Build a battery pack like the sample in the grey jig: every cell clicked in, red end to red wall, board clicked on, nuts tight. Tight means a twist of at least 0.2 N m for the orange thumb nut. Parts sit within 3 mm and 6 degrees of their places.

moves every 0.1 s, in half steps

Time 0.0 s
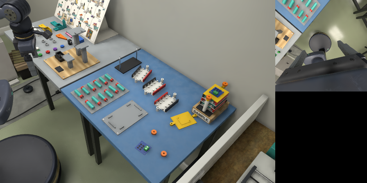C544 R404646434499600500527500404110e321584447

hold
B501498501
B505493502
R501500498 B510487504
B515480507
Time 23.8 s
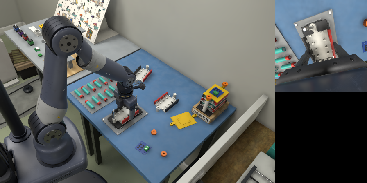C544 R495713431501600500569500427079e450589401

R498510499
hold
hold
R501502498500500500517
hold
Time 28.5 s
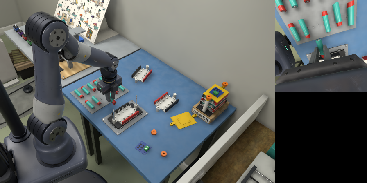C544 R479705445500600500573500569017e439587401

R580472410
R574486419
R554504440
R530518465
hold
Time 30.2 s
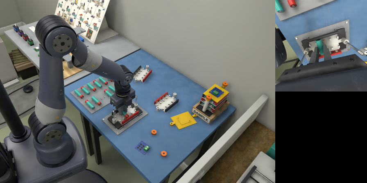C544 R492711430500600500573500569017e446588398

R501524498
R501516498
hold
hold
R501508498500500500514
R501508498500500500505
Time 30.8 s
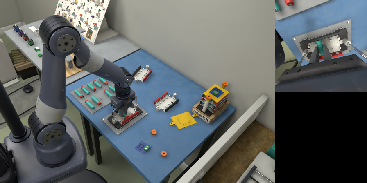C544 R492713430500600500573500569020e448589400

hold
R498498499
R498488499
R497470501
R477458514500500500509
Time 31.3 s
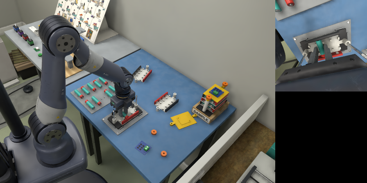C544 R492711430500600500573500569022e447588399

R445454537500502500500
R418468554
R403494565501502503500
R397516569501504503500
R399522568
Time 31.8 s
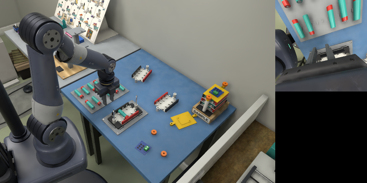C544 R471706445500600499574500567031e436586399

R413518556500504500500
R440512539
R466508523
hold
R497500501501500503500
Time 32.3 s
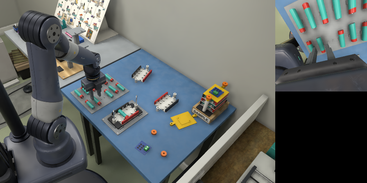C544 R457710454501600499575500566031e433587404

hold
hold
hold
R501512498500496500500
R502524496500494500500
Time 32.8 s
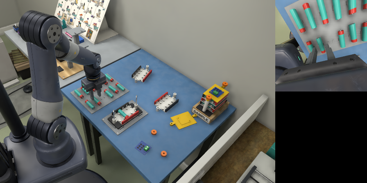C544 R457711454500600499575500567031e434587405

R501528498500494500500
R501528498
R501516498
hold
hold
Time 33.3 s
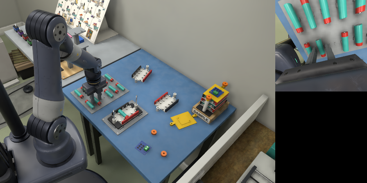C544 R457716454500600499573501569031e436588409

R501500498502500501469
hold
hold
hold
R501496498
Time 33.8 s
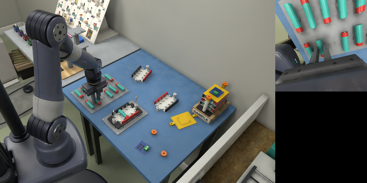C544 R457716454500600500573500569017e436588409

R508488497
R522478494
R550470489
R579464484
R596464480
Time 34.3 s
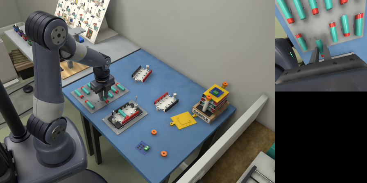C544 R470709451499600500573501569017e438588405

R603466479
R604470475
R606474467499500497500
R593484455
R580496445
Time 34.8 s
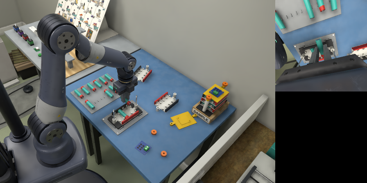C544 R497703443499600500573500568017e446589402

R550508458
R525516476
R510514491
hold
R499500497
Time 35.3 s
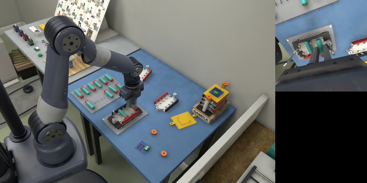C544 R502706438500600500573500569017e450590402

hold
hold
hold
R498510499
R498522499
R500530500
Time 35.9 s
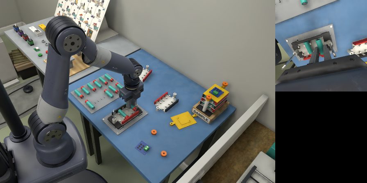C544 R502708438500600500573500569017e452590403

R501528498
R499526497
R499522497
R499516497
hold
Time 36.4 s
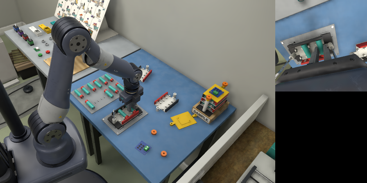C544 R502713438500600500573500569017e455592405

hold
R499510497500500500515
R499510497500500500505
hold
hold
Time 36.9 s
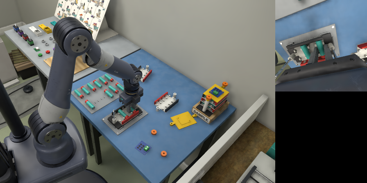C544 R502715438500600500573500569022e455592405

R498490499
R498476499
R490456509
R473438523
R454446546500498500509
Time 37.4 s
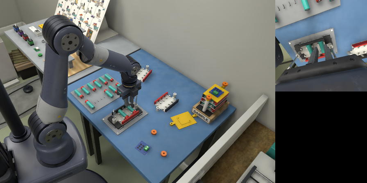C544 R498704442501600500573500569022e449590402

R440478568499498502500
R437508586499496502500
R441520597500494500500
R447524599502492501500
R452524592502492501500
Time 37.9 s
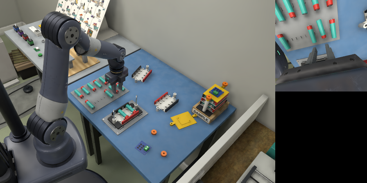C544 R482707466500600499569500572031e445591412

R461520575502494501500
R474512550502496501500
R487506529502496501500
R495502511
hold
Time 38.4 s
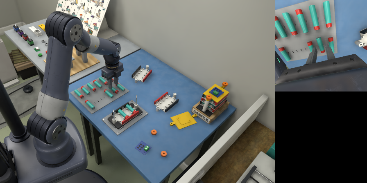C544 R477710476500600500567500575031e445595421

hold
hold
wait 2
R502512496
R500524496
R499530497
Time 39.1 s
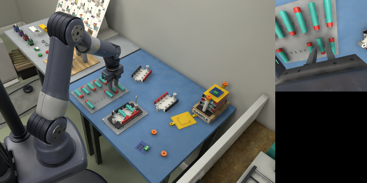C544 R478713476500600500567500575031e446596422

R500526500500500500469
R501516498
hold
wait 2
R499498497
R499496497
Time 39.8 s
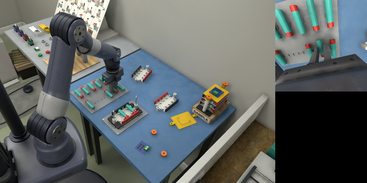C544 R478716476500600500567500575017e447597424

R501482494
R502468486
R508458456500502500500
R516454422500504500500
R522464397500504500500
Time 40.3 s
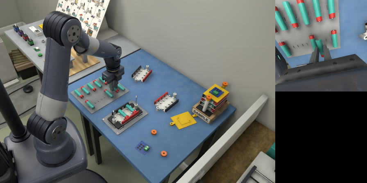C544 R479708467500600500568500574017e445592415

R525478385500506500500
R524486382500506500500
R524488382498506499500
R524492384498506499500
R521496394498506499500
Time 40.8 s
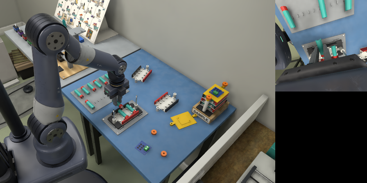C544 R486704436500600501572500570017e439586396

R517506425
R510512456
R504510480
hold
hold
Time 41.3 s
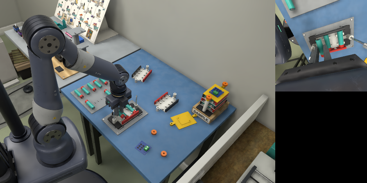C544 R488706425500600500573500569017e439586393

hold
hold
R501510498
R501522498
R501524498
R500520500
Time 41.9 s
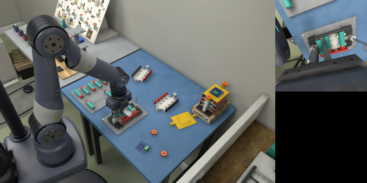C544 R488709425500600500573500569017e442586395

R500512500
hold
R499500497
hold
hold
